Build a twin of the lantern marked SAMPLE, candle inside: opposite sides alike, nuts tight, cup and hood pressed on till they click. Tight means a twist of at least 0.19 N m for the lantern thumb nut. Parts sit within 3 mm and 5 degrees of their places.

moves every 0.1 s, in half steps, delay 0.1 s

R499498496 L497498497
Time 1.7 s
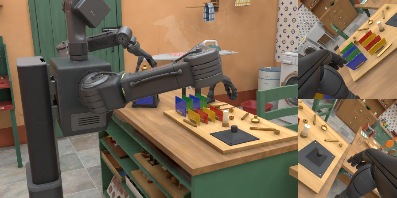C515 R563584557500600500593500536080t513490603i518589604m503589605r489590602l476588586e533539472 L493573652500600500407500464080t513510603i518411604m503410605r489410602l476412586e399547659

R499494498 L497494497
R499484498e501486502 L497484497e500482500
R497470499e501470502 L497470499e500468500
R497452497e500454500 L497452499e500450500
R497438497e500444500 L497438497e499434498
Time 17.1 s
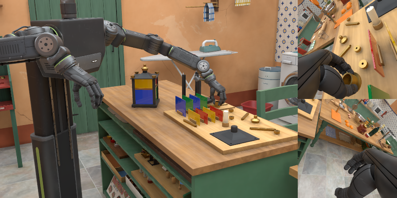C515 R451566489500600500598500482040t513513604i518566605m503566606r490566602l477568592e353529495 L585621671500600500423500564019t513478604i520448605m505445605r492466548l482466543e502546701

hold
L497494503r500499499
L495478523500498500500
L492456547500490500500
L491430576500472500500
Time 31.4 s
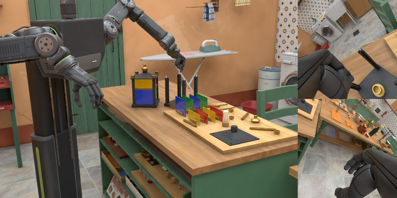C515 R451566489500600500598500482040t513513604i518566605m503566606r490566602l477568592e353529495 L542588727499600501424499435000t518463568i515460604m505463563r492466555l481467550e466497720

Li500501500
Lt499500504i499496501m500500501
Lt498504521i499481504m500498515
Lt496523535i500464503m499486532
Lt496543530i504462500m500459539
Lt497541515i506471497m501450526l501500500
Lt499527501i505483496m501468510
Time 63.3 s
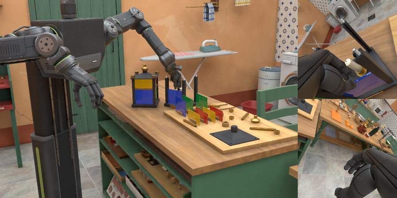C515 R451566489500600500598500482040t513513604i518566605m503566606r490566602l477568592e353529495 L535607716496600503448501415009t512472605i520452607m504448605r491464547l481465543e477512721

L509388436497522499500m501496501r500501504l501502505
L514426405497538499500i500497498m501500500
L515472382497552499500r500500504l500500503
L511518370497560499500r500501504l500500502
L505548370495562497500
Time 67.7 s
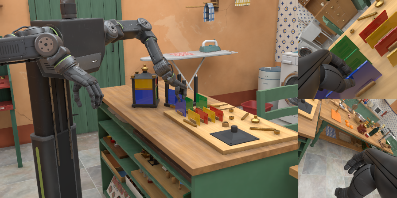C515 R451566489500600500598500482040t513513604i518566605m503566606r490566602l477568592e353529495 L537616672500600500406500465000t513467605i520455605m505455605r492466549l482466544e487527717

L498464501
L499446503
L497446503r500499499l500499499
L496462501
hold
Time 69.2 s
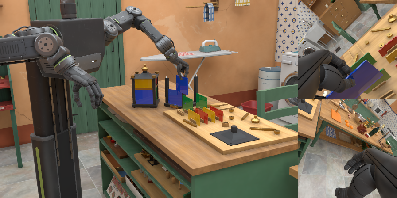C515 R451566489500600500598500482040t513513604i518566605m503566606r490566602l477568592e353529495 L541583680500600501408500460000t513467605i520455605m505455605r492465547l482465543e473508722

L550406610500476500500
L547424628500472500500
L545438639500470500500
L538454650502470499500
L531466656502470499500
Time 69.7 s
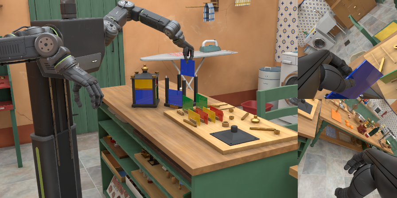C515 R451566489500600500598500482040t513513604i518566605m503566606r490566602l477568592e353529495 L550569701499600500416499446000t513467605i520455605m505455605r492465547l482465543e467502722

L522482661502470499500
L513494658502470499500
L504508642502474499500
L499520616504482499500
L497534577504488499500
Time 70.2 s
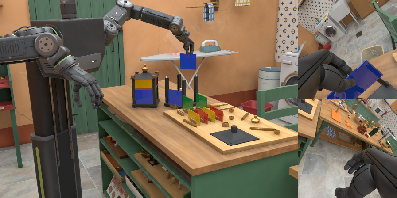C515 R451566489500600500598500482040t513513604i518566605m503566606r490566602l477568592e353529495 L554567734499600500429499430000t513467605i520455605m505455605r492465547l482465543e465501722

L496544539
L496536514
hold
hold
hold
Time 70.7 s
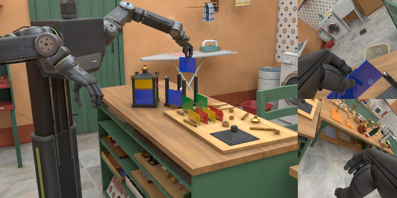C515 R451566489500600500598500482040t513513604i518566605m503566606r490566602l477568592e353529495 L554573739499600501431500428000t513467605i520455605m505455605r492465547l482465543e467503722

hold
L498504501501502504500
L501510502503502503500
L501516502503502503500
L500518500
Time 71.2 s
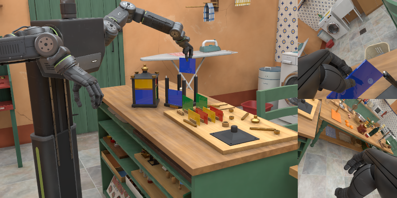C515 R451566489500600500598500482040t513513604i518566605m503566606r490566602l477568592e353529495 L554575739498600502430500428000t513467605i520455605m505455605r492465547l482465543e468504722

L498514501
hold
hold
hold
hold
L497506499
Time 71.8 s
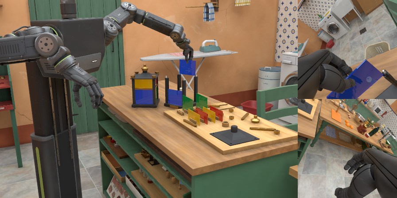C515 R451566489500600500598500482040t513513604i518566605m503566606r490566602l477568592e353529495 L555577740497600503430500429000t513467605i520455605m505455605r492465547l482465543e469505722

L497512499
L497516499500498500500
L497514499
L497510499
hold
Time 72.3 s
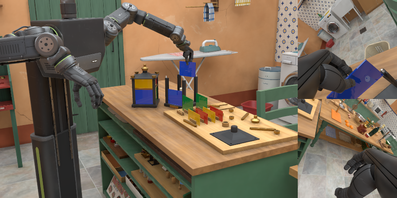C515 R451566489500600500598500482040t513513604i518566605m503566606r490566602l477568592e353529495 L555580739497600503431500428000t513467605i520455605m505455605r492465547l482465543e470505722

hold
hold
hold
L495510497
L492526496
L494550496
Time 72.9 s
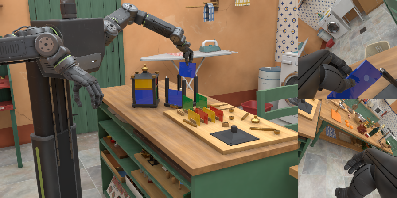C515 R451566489500600500598500482040t513513604i518566605m503566606r490566602l477568592e353529495 L554582739497600502431500428000t513467605i520455605m505455605r492465547l482465543e470506722

L495568497
L497580499
L497584499
L497586499
L497586499
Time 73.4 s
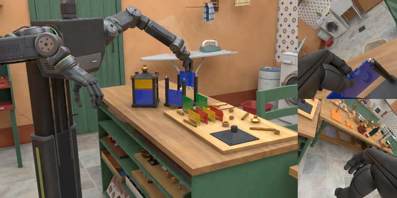C515 R451566489500600500598500482040t513513604i518566605m503566606r490566602l477568592e353529495 L554598739497600502431500428000t513467605i520455605m505455605r492465547l482465543e476512722

L497584499
L496580499
L496566501
L496550501t500487495r500499499
L497536499
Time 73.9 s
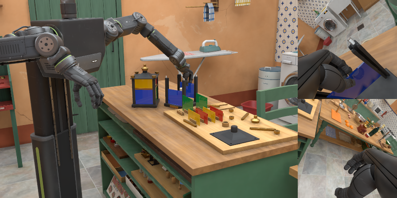C515 R451566489500600500598500482040t513513604i518566605m503566606r490566602l477568592e353529495 L554612739497600502431500428000t513467605i520455605m505455605r492465547l482465543e481519720

L496526499
L496516499
hold
hold
hold
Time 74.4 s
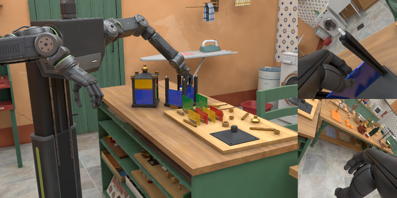C515 R451566489500600500598500482040t513513604i518566605m503566606r490566602l477568592e353529495 L554616739497600503431500428000t513467604i520454605m505455605r492464547l482465542e483522719

hold
Lt500494498i499503499m500504498
L497500499t501500500i500500501m500501500
L497498499t500501500i500499500m500499500
L497494499t500502500i500499499m500498500
L497470499t500502500i500498499m500498500
L499442498t500503500i500497500m500497500
L501404491t500508500i500492500m500492500r500501503l500501503
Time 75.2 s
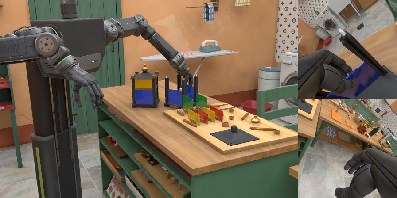C515 R451566489500600500598500482040t513513604i518566605m503566606r490566602l477568592e353529495 L554616739497600503431500428004t513469604i520452605m505453606r492464547l482465542e482521720

L506380479500502500500t500509500i500491500m500490500e456450514
L513372456500506500500r500502506l501502505
L522382432498512501500r500500503l500500503
L530412404497520499500r500500503l500500502
L534444382497528499500r500500502l500500501
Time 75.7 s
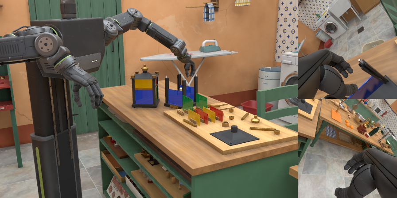C515 R451566489500600500598500482040t513513604i518566605m503566606r490566602l477568592e353529495 L557592731498600503428500431023t513478604i520442606m505442606r492465552l482466547e475512722

L534480369497532499500m501500499l500500501
L531510366497534499500r500500502l500500501
L525536368497536499500
L517554371496534499500r500501501l501501502
L512568374496534499500r500501501
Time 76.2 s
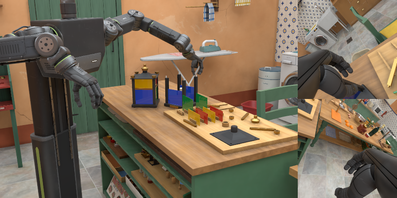C515 R451566489500600500598500482040t513513604i518566605m503566606r490566602l477568592e353529495 L563590708499600502416500446024t513479605i520442606m506442605r492465555l481466549e479516721

L508574382497530497500
L506572401497524497500
L503562423497516499500
L500542454
L499520477
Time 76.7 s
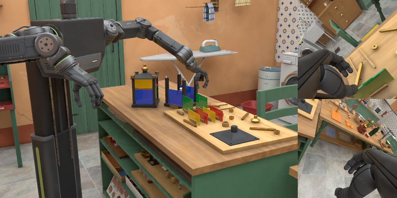C515 R451566489500600500598500482040t513513604i518566605m503566606r490566602l477568592e353529495 L566605684499600500407500464024t513479605i520442606m506442605r492466556l482467550e489528716

L498506492499502498500
hold
hold
hold
L500520500
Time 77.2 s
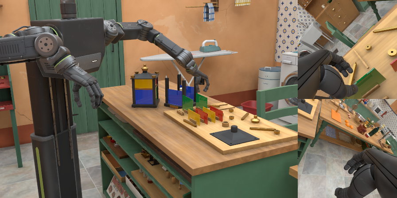C515 R451566489500600500598500482040t513513604i518566605m503566606r490566602l477568592e353529495 L566607683500600500406500465024t513479605i520442606m506442605r492466556l482467550e490528715

L500540500500498500500t500497500i500504500m500502500
L502554499t500496500i500505500m500504500
L503554501t500498500i500502500m500502500
L501538502t500495499i500503499m499502500r500500499l500500499
Lt500499500i500501500m500502500r499500500l500500499
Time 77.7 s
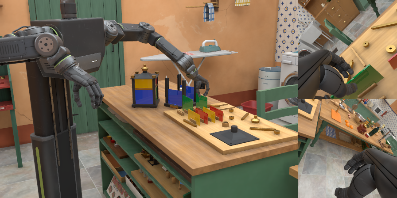C515 R451566489500600500598500482040t513513604i518566605m503566606r490566602l477568592e353529495 L566614682500600500406500465017t513476605i520446606m506445605r492466556l482467550e492532714

Lt500497500i500502500m500501500
Lt500494498i499504499m500503499r500500498l500500499
Lt500497500i500505500m500504500r501500500l500500501
L498500501t500497500i500504500
Li500503500m500504500r500500501
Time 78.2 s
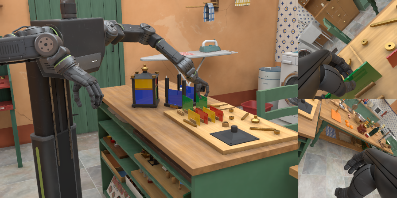C515 R451566489500600500598500482040t513513604i518566605m503566606r490566602l477568592e353529495 L566616683500600500407500465007t513470604i520451605m505449605r492467555l482467550e492533713

Lt500498500i500505500m500504500
Lt500497500m500504500
Li500505500m500504500
Lt500502500i500500499m500504500
Lt500499500i499502499m499500500
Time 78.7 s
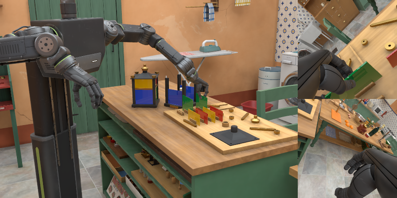C515 R451566489500600500598500482040t513513604i518566605m503566606r490566602l477568592e353529495 L566617683500600500407500465002t513469604i520455606m505454605r492466555l482467550e492533713

Lt500493498i499503499m500501499r500500499l500500499
Lt501488496i499505498m500502498r500500498l501500498
Lt501487496i499507498m500504498r500500497
Lt501489496l501500498
Lm499505498r500500498l501500498
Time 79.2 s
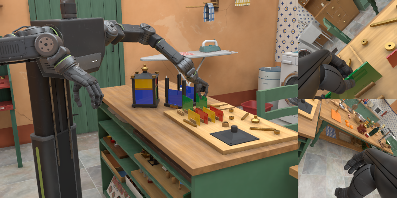C515 R451566489500600500598500482040t513513604i518566605m503566606r490566602l477568592e353529495 L567617683500600500407500464000t513468604i520456605m505455605r492467553l482467549e492533713

Lr500500498
L498492501r500500498l500500498
L498482501
L498464501m500504498r500500498l500500498
L498444501
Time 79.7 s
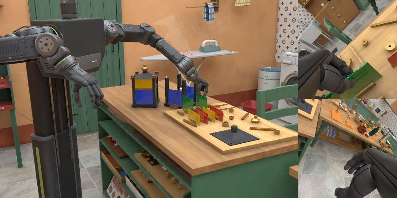C515 R451566489500600500598500482040t513513604i518566605m503566606r490566602l477568592e353529495 L567615683500600500407500464000t513468604i521456606m505455605r492467550l482467546e492532714

L498442501
L497458499r500499498l500499499
hold
hold
hold
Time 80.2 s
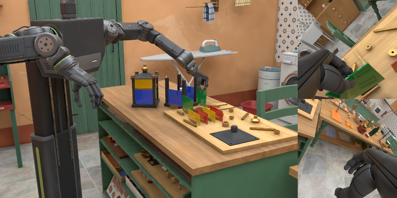C515 R451566489500600500598500482040t513513604i518566605m503566606r490566602l477568592e353529495 L566607683500600500407500464000t513468604i521457606m505455605r492466548l482466544e490529715

Lt502489496r499499499l500499499
L499494503
L495468512
L493438523
L485406545500510500500
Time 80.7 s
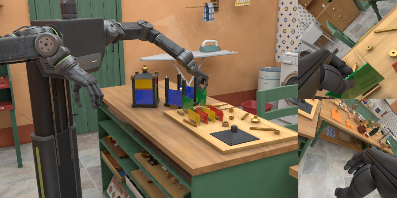C515 R451566489500600500598500482040t513513604i518566605m503566606r490566602l477568592e353529495 L566605683500600500406500465000t513468604i521456606m505455605r491465547l482465543e490528715

L475386565500522500500
L462382586501538502500e410402535
L451386602501550502500e398396529
L444394613501560502500e392408522
L438402621500566500500e390432518
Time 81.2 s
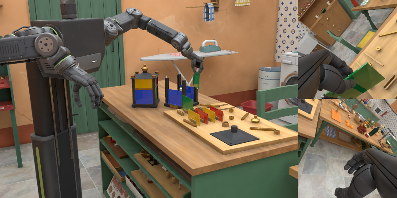C515 R451566489500600500598500482040t513513604i518566605m503566606r490566602l477568592e353529495 L559582700498600501401498489000t513468604i521456606m505455605r491465547l482465543e472508722

L433412624499570498500e388478523
L425426625499574496500e390526529
L411444621499578496500e400560530
L402462613497580497500
L403484598497570499500
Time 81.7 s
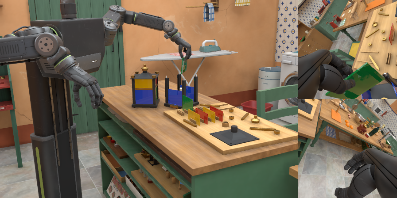C515 R451566489500600500598500482040t513513604i518566605m503566606r490566602l477568592e353529495 L543568725500600502408499539000t513468604i521456606m505455605r491465547l482465543e451511727

L416504579497556499500
L443526552498536501500
L469538527
L488534508
hold
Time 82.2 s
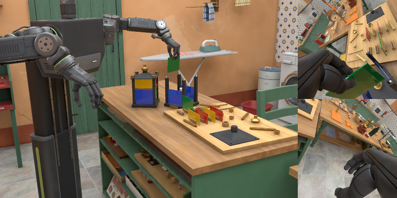C515 R450566489500600500598500482040t513513604i518566605m503566606r490566602l477568592e353529495 L532572736501600501420500560000t513468604i521456606m505455605r491465547l482465543e446518729

hold
hold
hold
L498504501502500499500
L499510503
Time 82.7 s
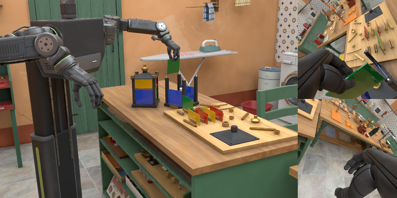C515 R451566489500600500598500482040t513513604i518566605m503566606r490566602l477568592e353529495 L532574736501600501421500561000t513468604i521456606m505455605r491465547l482465543e446519729

L497516503
L497518503501500497500
L496514501
Lt502489496i497507497r500499500
hold
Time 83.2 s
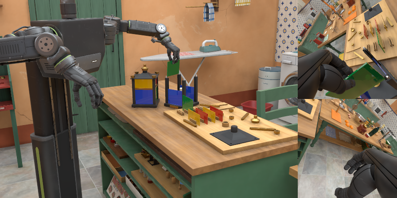C515 R451566489500600500598500482040t513513604i518566605m503566606r490566602l477568592e353529495 L532577736502600502421500561000t513468604i521456606m505455605r491465547l482465543e446520729

hold
hold
L499500498500502500500
L499500496
L499504496
L497508499
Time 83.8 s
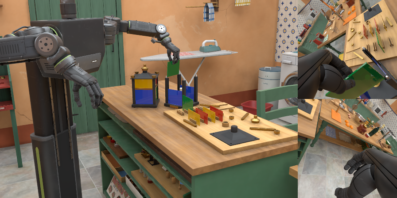C515 R451566489500600500598500482040t513513604i518566605m503566606r490566602l477568592e353529495 L532577736502600502421500561000t513468604i519456606m505455605r491464547l482465543e446521729

L497512499
L497514499
hold
hold
hold
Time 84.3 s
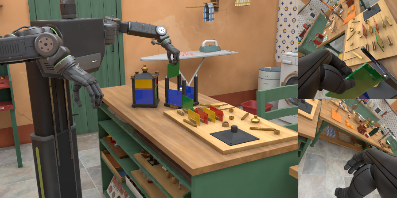C515 R451566489500600500598500482040t513513604i518566605m503566606r490566602l477568592e353529495 L532580736502600502421500562000t513468604i519456606m505455605r491464547l482465543e446522729

hold
L496510501
L493526504i499506497m500505497
L496548506
L497566503
L498578501
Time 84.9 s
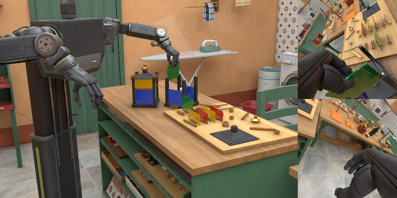C515 R451566489500600500598500482040t513513604i518566605m503566606r490566602l477568592e353529495 L531583736502600502421500562000t513468604i520456605m505455605r491464547l482465543e446523729

L497584499
L497588499
L497590499
L497588499
L499582498
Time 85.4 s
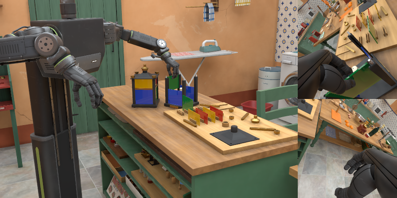C515 R451566489500600500598500482040t513513604i518566605m503566606r490566602l477568592e353529495 L531601737502600501421500562000t513468604i520456605m506455604r491464547l482465543e450530729

L499568498
L497550499
L497536499
L498528501i499505498
L497518499
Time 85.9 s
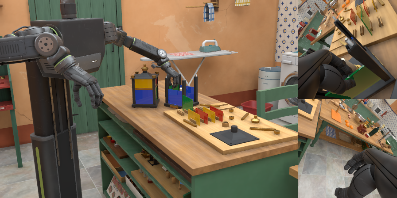C515 R451566489500600500598500482040t513513604i518566605m503566606r490566602l477568592e353529495 L531614737502600501421500562000t513468604i520457605m506455604r491464547l482465543e453537728

hold
hold
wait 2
Lt501494498i499502499m500502499
L498498501t500499500i500500501m500500501
L500496500t500501500i500499500m500499500
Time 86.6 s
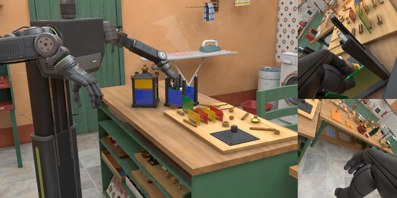C515 R450566489500600500598500482040t513513604i518566605m503566606r490566602l477568592e353529495 L531617736502600502421500562000t513469604i520456605m506455604r491464547l482465543e454538728

L500492500t500502500i500499500m500498500
L500470500t500502500i501496500m500498499e499476504
L503442495t500502500i500497500m500497500e489460506
L510410478500498500500t500508500i500489500m500491501r500500502l500500501
L520392458500492500500i499490500m500490501r500501503l500502504
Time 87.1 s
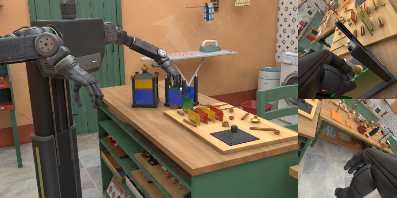C515 R451566489500600500598500482040t513513604i518566605m503566606r490566602l477568592e353529495 L532609736502600502421500561010t513473604i521451606m506450605r491464547l482465543e452533728

L532390431500478500500r500501506l500501503
L544398408500462500500r500501505
L547420392500448500500r500500503l500500501
L547440384498442501500r500500502l500500501
L537464387497444499500l500500501e569376465
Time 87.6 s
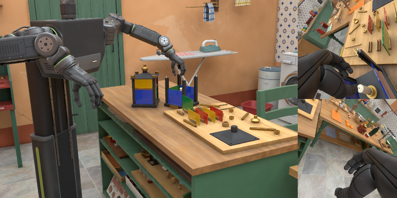C515 R451566489500600500598500482040t513513604i518566605m503566606r490566602l477568592e353529495 L540590720500600504408498539023t513479604i520443606m506443605r492466554l481467547e453513727

L527484395496450499500l501500501e572400462
L518500404494456500500r500500501l501500501e557448473
L513508410493458498500l500500501
L512520401495450497500r500501501l500500501
L516530388497438497500l500500501
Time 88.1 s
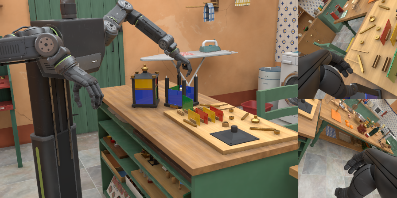C515 R451566489500600500598500482040t513513604i518566605m503566606r490566602l477568592e353529495 L544590699498600501400498507023t513479604i520443606m506443605r492466555l482467548e464504724

L516550379499432496500
L513566382500434494500l500500501
L507574403501450496500
L500574429501468496500
L495554458
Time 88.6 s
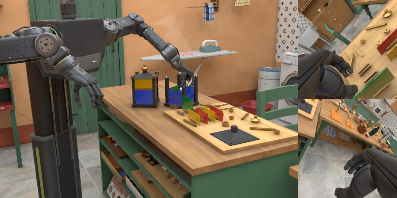C515 R451566489500600500598500482040t513513604i518566605m503566606r490566602l477568592e353529495 L547603678499600500405499468023t513479604i520443606m506443605r492467556l482467550e481522721

Ll501501501
hold
hold
hold
hold
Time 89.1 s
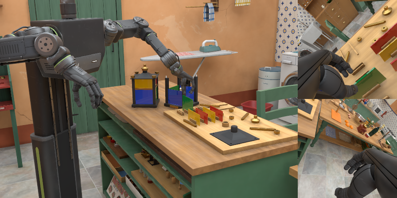C515 R450566489500600500598500482040t513513604i518566605m503566606r490566602l477568592e353529495 L546607675500600500406500466023t513479604i520443606m506443605r492467556l482467550e484525719

hold
L501520502500498500500
L501538504t500497500i500504500m500503500
L501554504i500503500m500501500l500500499
L501554504500498500500t501493499i500505499m499503499r500499498l500500498
